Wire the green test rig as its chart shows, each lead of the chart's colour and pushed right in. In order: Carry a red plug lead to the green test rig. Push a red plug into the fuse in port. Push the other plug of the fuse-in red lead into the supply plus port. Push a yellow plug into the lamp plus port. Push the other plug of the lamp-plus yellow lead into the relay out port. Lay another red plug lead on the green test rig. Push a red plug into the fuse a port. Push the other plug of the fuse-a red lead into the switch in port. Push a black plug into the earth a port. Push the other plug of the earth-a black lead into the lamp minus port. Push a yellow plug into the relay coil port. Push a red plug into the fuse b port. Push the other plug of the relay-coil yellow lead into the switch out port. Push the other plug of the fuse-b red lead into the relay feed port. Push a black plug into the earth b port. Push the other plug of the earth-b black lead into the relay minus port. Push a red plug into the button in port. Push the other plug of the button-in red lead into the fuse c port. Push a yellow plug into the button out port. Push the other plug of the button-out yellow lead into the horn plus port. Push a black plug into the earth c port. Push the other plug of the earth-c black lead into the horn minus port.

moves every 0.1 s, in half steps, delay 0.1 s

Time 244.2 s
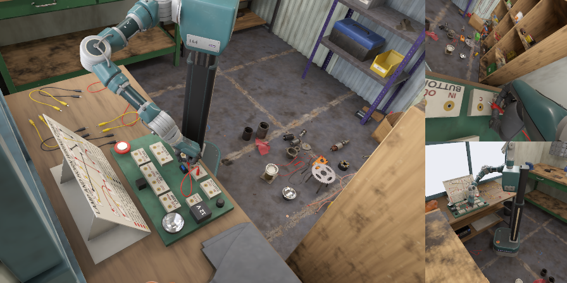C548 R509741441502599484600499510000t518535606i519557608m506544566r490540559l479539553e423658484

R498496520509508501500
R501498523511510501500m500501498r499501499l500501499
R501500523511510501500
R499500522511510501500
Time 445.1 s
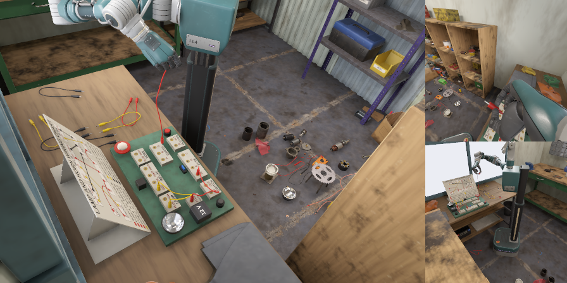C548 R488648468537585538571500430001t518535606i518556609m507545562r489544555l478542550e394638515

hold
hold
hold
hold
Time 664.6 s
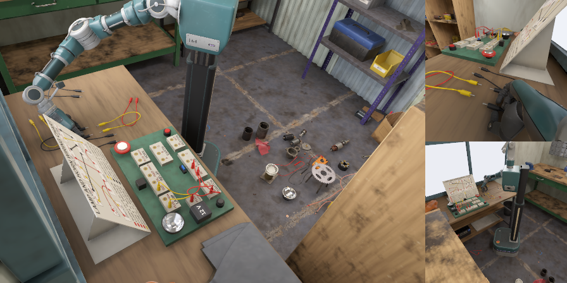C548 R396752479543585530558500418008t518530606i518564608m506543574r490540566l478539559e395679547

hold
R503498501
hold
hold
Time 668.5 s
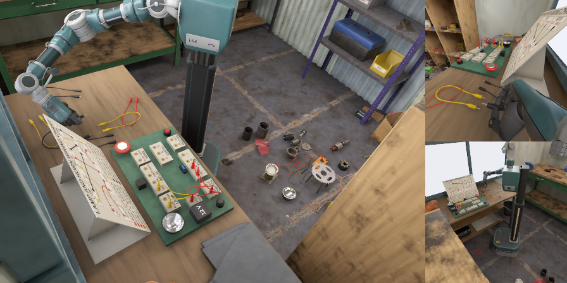C548 R398731479546581536561501420001t518535606i519556608m506545563r490543556l478542551e391670551

R511402496506492492500
R515396495508490491500e491472486
R518392492508490493500t500503499
R523392488506490494500
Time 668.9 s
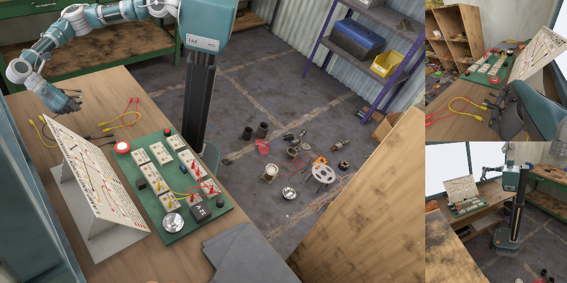C548 R400713478548577541564501424001t518535606i519556608m506545563r490543556l478542551e389665550

R526392489506490492500t500504498
R529390492508490491500t500505498i501494497
R526392495508490493500t500506497i501493496
R525398500506490494500t500507497
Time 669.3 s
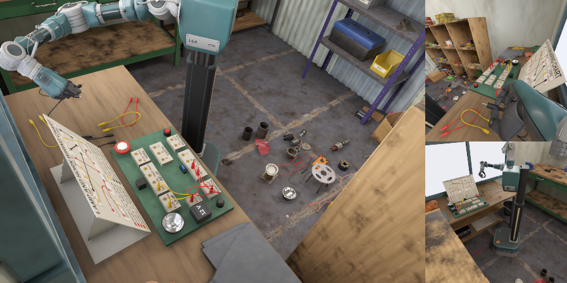C548 R405688476549572549570501429001t518534606i519556608m506545563r490543556l478542551e388661544

R522408503504488494500t501508496i502492495
R520418508504486494500t501509496i502491495
R520428510503488497500e500482477
R522436514503488497500t501510495i501490494e495468491
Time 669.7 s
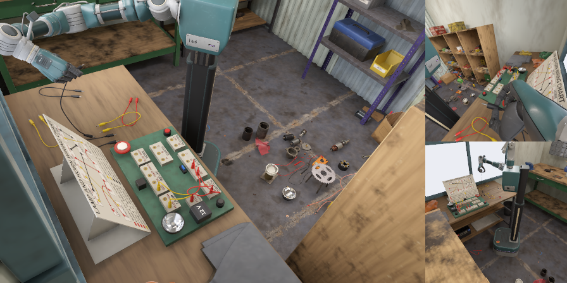C548 R408671477547569555576501434001t518535606i519556607m506545563r490543556l478542551e389660539

R518444517502490499500t501507497i501493496r500501500e493460498
R514456516502492499500t501504498i501495498e494466502
R510464511501494497500e494466502
R509472508501494497500e496472499
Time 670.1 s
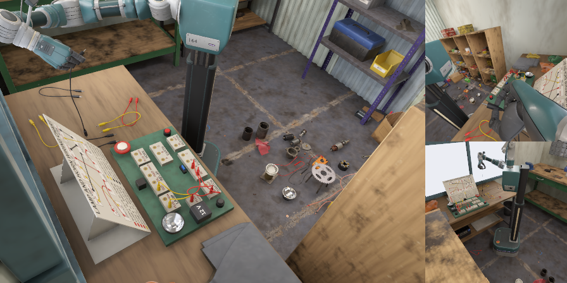C548 R411660479543568559580501440001t518535606i519556608m506545563r490543556l478542551e387653539

R508476506502496499500
R508480506e498482501
R508486506500498500500
R508492506
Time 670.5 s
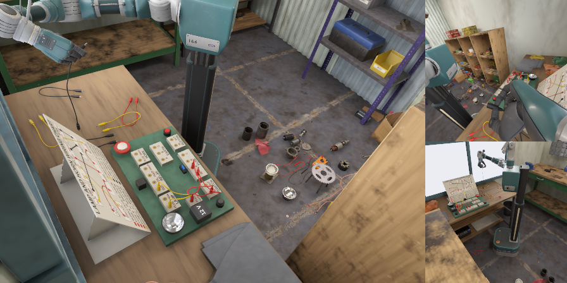C548 R412655481542567561582501443001t518535606i519556608m506545563r490543556l478542551e387648539

R511498509500496500500
R517498511500496500500
R523498518500494500500
R529498524500492500500
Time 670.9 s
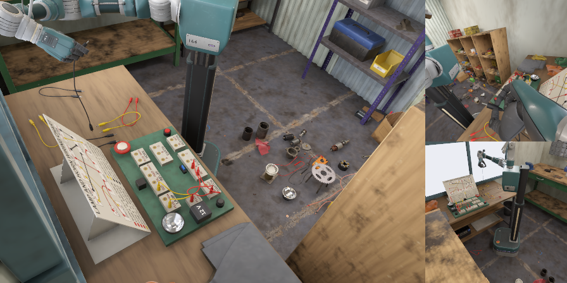C548 R415654482541567562584500445001t518535606i519556608m506545563r490543556l478542551e386647540

R538498529500490500500
R548498534500488500500
R557496542500484500500
R562496551500482500500
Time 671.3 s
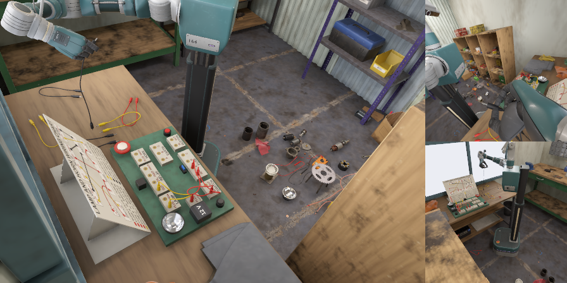C548 R422654488535567565588501452001t518535606i519556608m506545563r490543556l478542551e386647544

R570496556500480500500t500505498i501494496
R577498558500480500500t500506498i501493496
R579496560500478500500t501507497i502492495e498490518
R578496560499478498500t501509496i502491495
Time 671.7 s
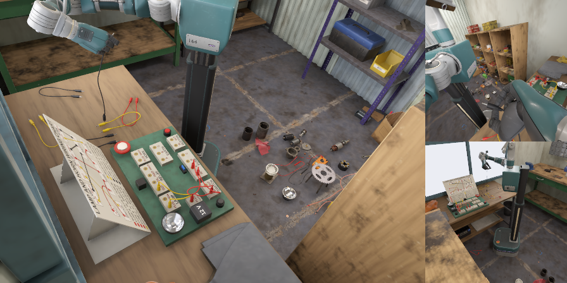C548 R434653498527567569593501463001t518534606i519556608m506545563r490543556l478542551e386646548

R574496561499478498500t501510495i502490494
R569500561500480500500
R565500554500482500500
R560498545500484500500
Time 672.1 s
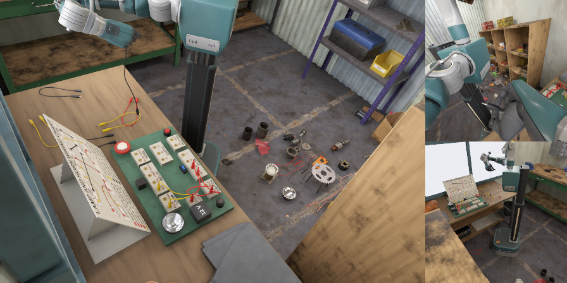C548 R448653511515567573598501479001t518535606i519555608m506545563r490543556l478542551e385645550

R552496535502486499500
R543496528500490500500
R533498523499492498500t501508496i502492495
R524498519t501505498i501494497
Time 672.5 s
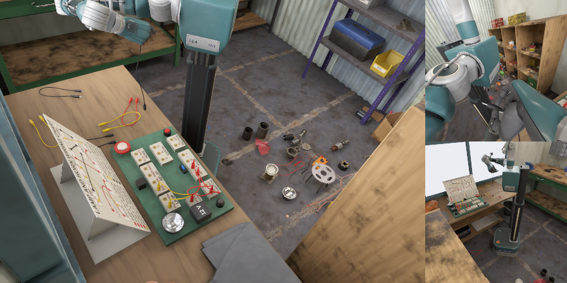C548 R459653519507567574599501490000t518535606i519555608m506545563r490543556l478542551e386646545

R516498516500496500500t501504498i501495497
R512498511
R508500506
hold
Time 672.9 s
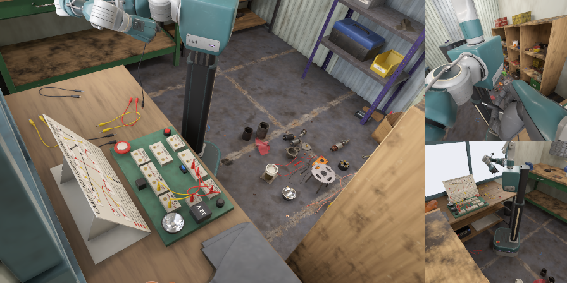C548 R462653522505567574600501492001t518534606i519555608m506545563r490543556l478542551e386646545

hold
hold
hold
hold
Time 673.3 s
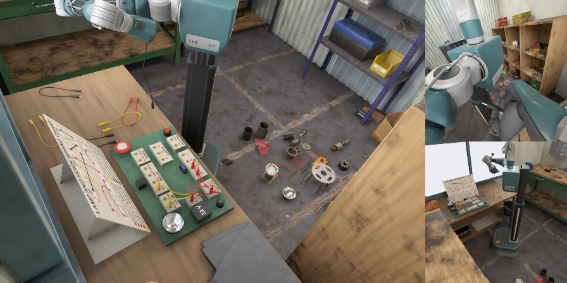C548 R462653522506567574600500492001t518534606i519555608m506545563r490543556l478542551e386646545

hold
hold
R503510503
R505522502498500501500
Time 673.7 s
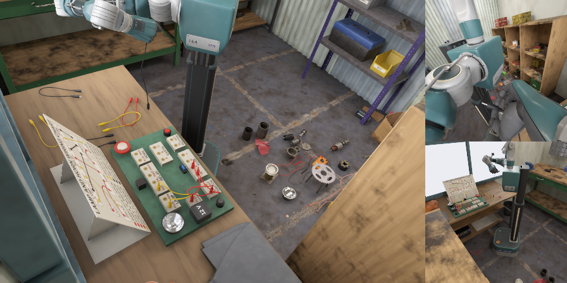C548 R462653522506567574600500492001t518534606i519555608m506545563r490543556l478542551e386646545

R504528501498502501500
R504528501496502501500
R504530499496502501500
R508530497496502499500
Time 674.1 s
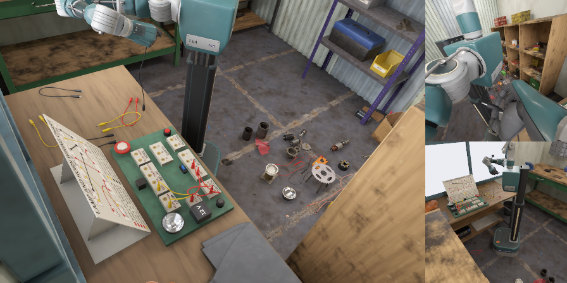C548 R462658521506568573600501491001t518534606i519555608m506545563r490543556l478542551e386647547

R506528494492504501500
R506526492488506502500
R507524485486506503500
R511522477484508503500
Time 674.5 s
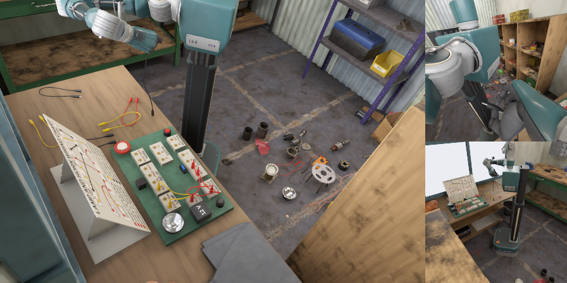C548 R463664520507571570599501489001t518534606i519555608m506545563r490543556l478542551e386647548

R517520464482510504500
R521520457480512503500
R522520452478512503500
R519522449476514504500t500505498
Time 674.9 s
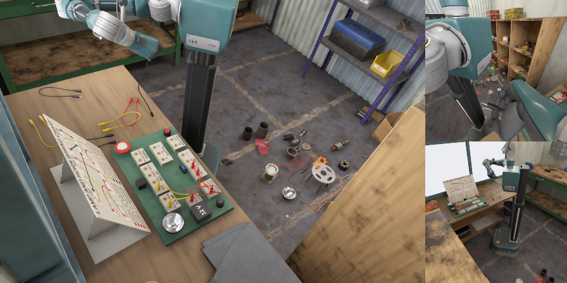C548 R466669513510579560598501482001t518534606i519555608m506545563r490543556l478542551e386648546

R521526449473514507500t501506497i501494496
R521532451473514509500t501507497i501493496e499498492
R522534454472514510500t501508496i501492495
R521534455470516510500t501509496i501491495
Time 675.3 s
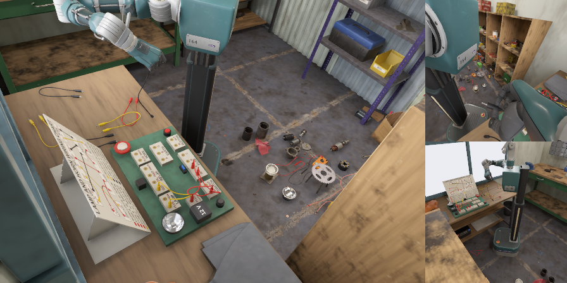C548 R469675501511589545596501473001t518534606i519555608m506545563r490543556l478542551e386650542

R521534455468516513500t501510495
R521534455468516513500
R522536454467518514500
R522538454467518514500i502490494
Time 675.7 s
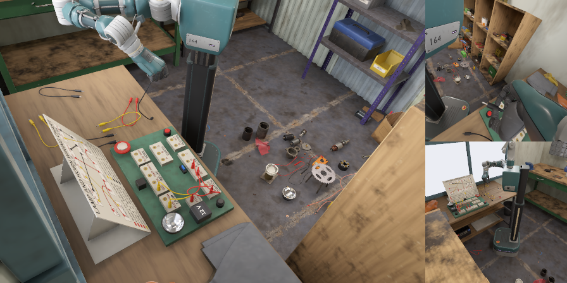C548 R473682491507597524592502462000t518535606i519555608m506545563r490543556l478542551e387651539

R521540455465518514500
R520540453465516516500
R519540449467516520500
R520538447470516523500
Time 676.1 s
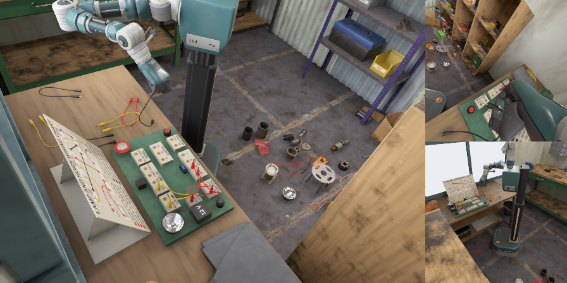C548 R476691480499600500587501450000t518535606i519555608m506545563r490543556l478542551e388654535

R519538443470516523500
R515536440470516523500
R511534439470516523500
R509534440472514522500
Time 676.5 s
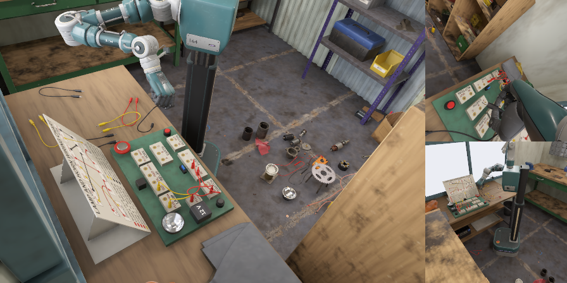C548 R479699467482596481581503441000t518535606i519555608m506545563r490543556l478542551e394662523

R508536444472514522500
R509538451474514522500
R507536459475514521500
R507534464475512521500
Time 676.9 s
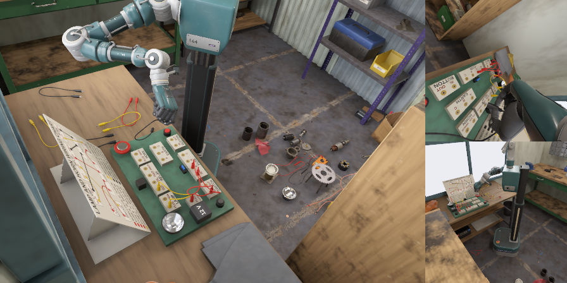C548 R480705454466587465574502433000t518535606i519555608m506545563r490543556l478542551e401671514

R509530470477512518500
R510528473479512518500
R509526478482512515500
R509526482484510514500t500507497i501494496
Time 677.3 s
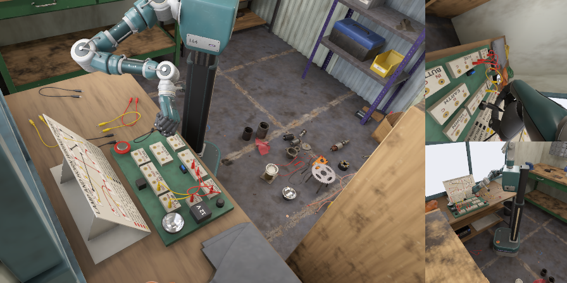C548 R480711447452576456567500426000t518535606i519555608m506545563r490543556l478542551e408680509

R511526488483510512500t500506498i501494497
R511524490485510511500t500504498i501496498
R509522490486510509500e525518487
R508522491488510508500
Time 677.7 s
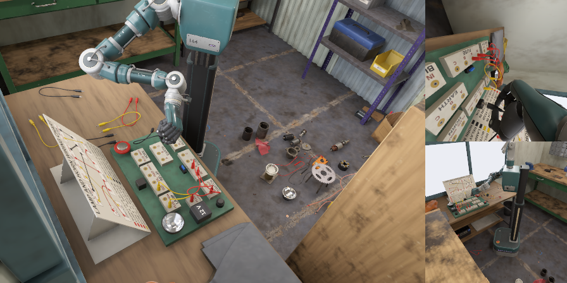C548 R482717443441565452561497421001t518534606i519555608m506545563r490543556l478542551e416687506

R506520494490508508500t501505498
R507518496491506510500
R507514496490506508500
R507512496492506507500
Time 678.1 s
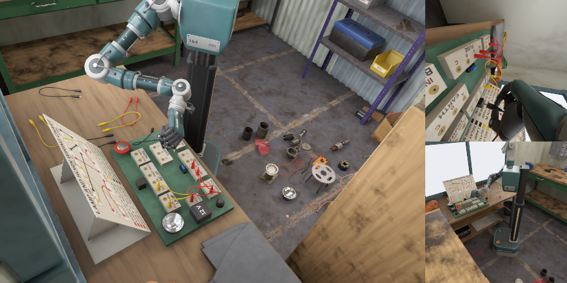C548 R482720441435559451557495418001t518534606i519555608m506545563r490543556l478542551e419689505

R505512496493506504500
R503512497493504504500
R502508499
R503502501499502503500
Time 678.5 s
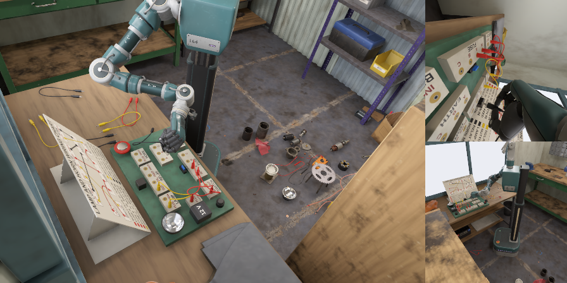C548 R483723440431554451554492416001t518534606i519555608m506545563r490543556l478542551e423692504

hold
hold
R503500501
hold
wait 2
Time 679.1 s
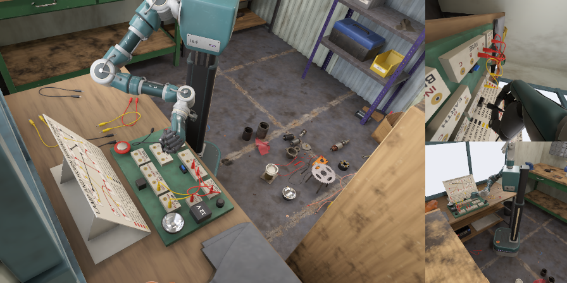C548 R483723440430553451553492416001t518534606i519555608m506545563r490543556l478542551e423692504

R503508503498498505500
R501518504496498508500
R501524502495498510500
R498524501495498510500
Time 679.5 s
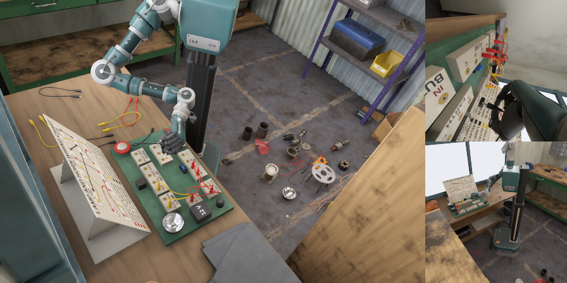C548 R483726440429549450554493416001t518534606i519555608m506545563r490543556l478542551e424693505

R499524498495498510500
R499522498495500510500
R502514499
R501504502499500503500
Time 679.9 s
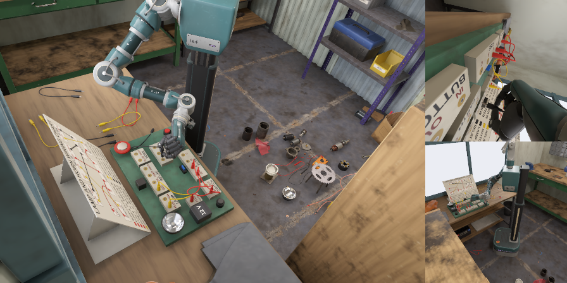C548 R482730440426542448555494417001t518534606i519555608m506545563r490543556l478542551e426695505

R501500502
hold
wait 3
R503502501
R504504499
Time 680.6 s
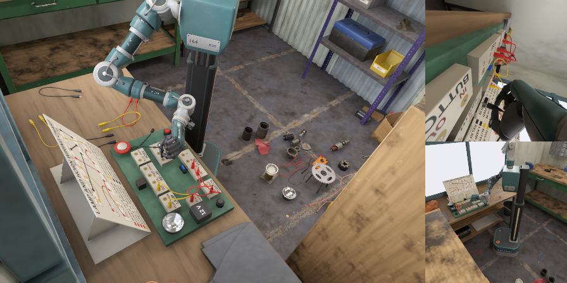C548 R482730440426542447556494417001t518534606i519555608m506545563r490543556l478542551e425695505

R504506501
hold
R503502503
R503502501
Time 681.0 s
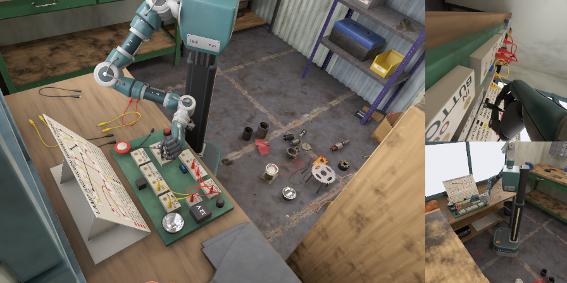C548 R482731440426542447556494417001t518534606i519555608m506545563r490543556l478542551e426696505

R501504502
hold
hold
R503500501
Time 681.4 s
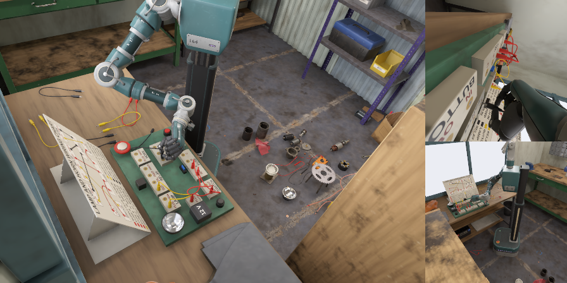C548 R482732440426542447556494417001t518534606i519555608m506545563r490543556l478542551e426696506

R503502501
hold
R503504501
R503504501
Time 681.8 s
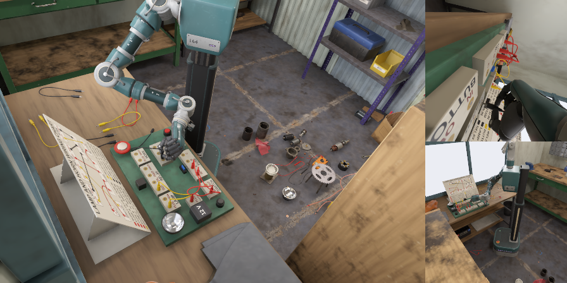C548 R482732440426542447556494417001t518534606i519555608m506545563r490543556l478542551e426696506

R503506501
R503498501t502506497i501494497
hold
hold
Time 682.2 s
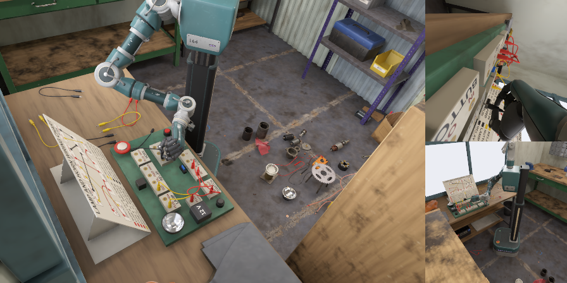C548 R482733440426542447556494417001t518534606i519555608m506545563r490543556l478542551e426696506

Rt500507497
hold
hold
Rt500505497i500496497
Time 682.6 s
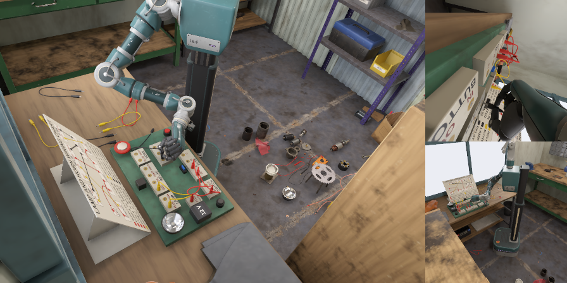C548 R482732440426542447556494417001t518534607i519555608m506545563r490543556l478542551e426696506

hold
R501500502
R499500503t500505498
hold
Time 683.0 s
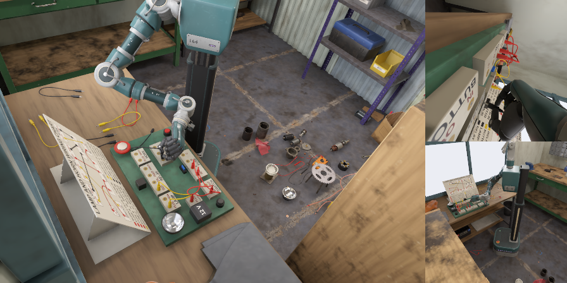C548 R482733440426542447556494417001t518534606i519556608m506545563r490543556l478542551e426696506

R498498501
R500498500
hold
hold
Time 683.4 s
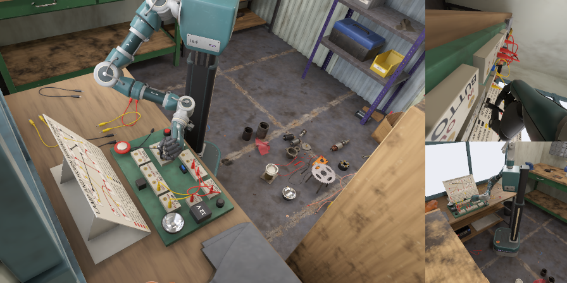C548 R481732440426542447556494417001t518534606i519556608m506545563r490543556l478542551e425696506

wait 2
R501502502
hold
R501502504
hold
R503500501
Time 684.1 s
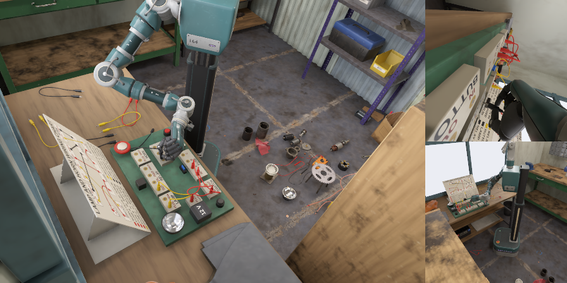C548 R481733440426542447556494417001t518534606i519556608m506545563r490543556l478542551e425696506

hold
R502502499
R502504499
R503500501
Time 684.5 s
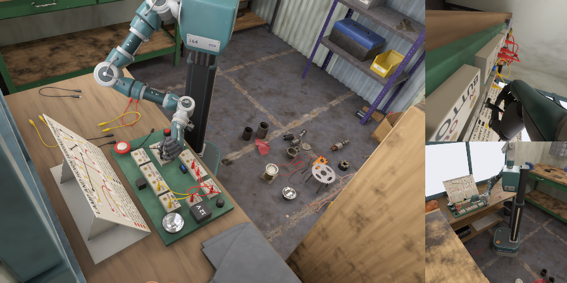C548 R481733440426542447556494417001t518535606i519556608m506545563r490543556l478542551e425696506

R503498501t501506497i501494497
hold
hold
hold
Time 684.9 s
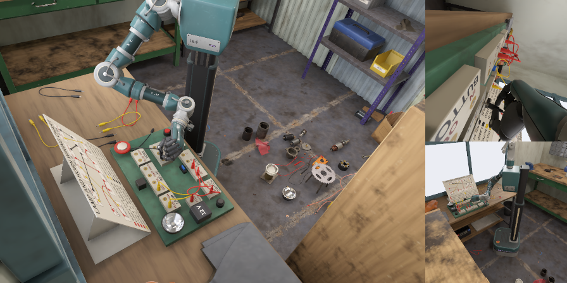C548 R481733440426542447556494417001t518535606i519556608m506545563r490543556l478542551e425696506

hold
R503498501t501505498i501495498
hold
R503498503
R504498505i501495497
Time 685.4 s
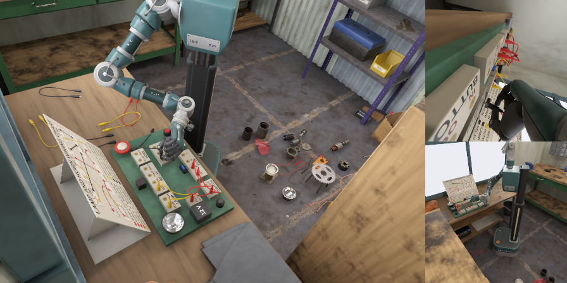C548 R481733440426542447556494417001t518534607i519556608m506545563r490543556l478542551e425696506

R504500507
R505500509
R506500506
R506500504
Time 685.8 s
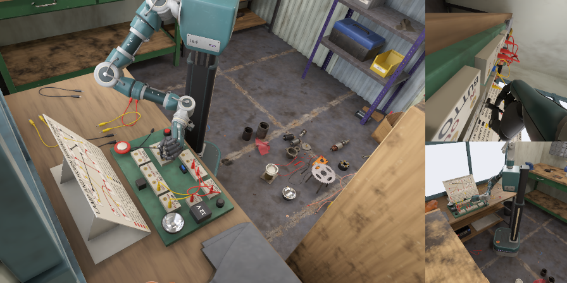C548 R482733441426542447556494417001t518534607i519555608m506545563r490543556l478542551e426696506

R503500503
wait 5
R503500501
R501502502
hold
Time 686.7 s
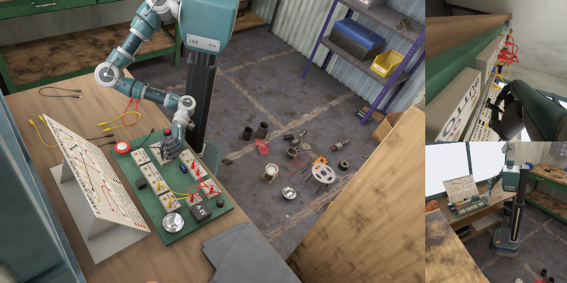C548 R482733441426542447556494417001t518534607i519555608m506545563r490543556l478542551e426697507

R502502499
hold
hold
hold
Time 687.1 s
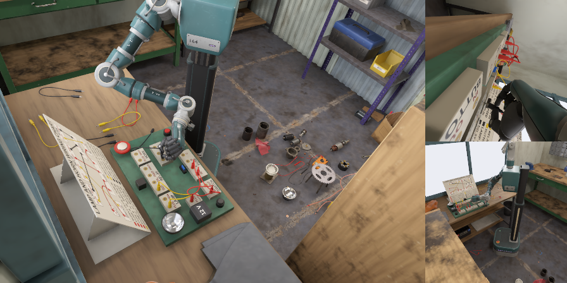C548 R482733441426542447556494417001t518534607i519555608m506545563r490543556l478542551e426697507

R503500503
hold
hold
R501502502
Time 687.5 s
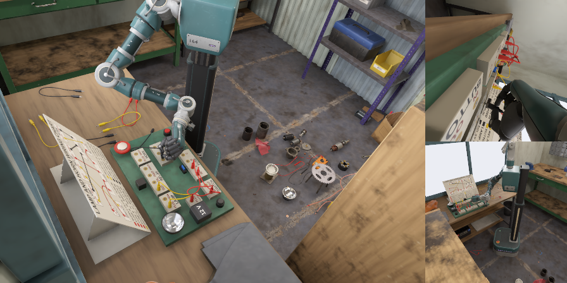C548 R482734441426542447556494417001t518534607i519555608m506545563r490543556l478542551e426697507

hold
R501504502
R501504502
R503500501t501506497
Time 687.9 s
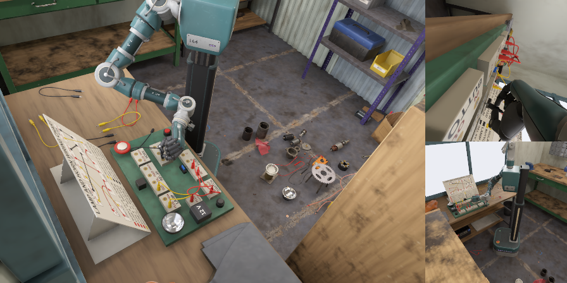C548 R482734441426542447556494417001t518534607i519555608m506545563r490543556l478542551e426697507

Rt501507497i501494497
hold
hold
hold
